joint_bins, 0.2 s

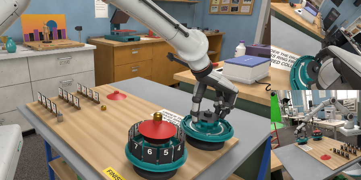R joints -3 39 83 3 25 -19, 809 79 115, 0 0 -100, 99 15 0, 94, tips 21 8 177, 34 124 178, 9 124 179, -14 57 93, -31 56 84. Torso joints 518. Base. Camera 335 -515 465, 29 89 -34, 95 -31 2

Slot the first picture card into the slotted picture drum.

128 121 124 121 140 129 176 128 128 128 128 128 128 128 128 128 128 128 128 128 128 128 128 128 128 128
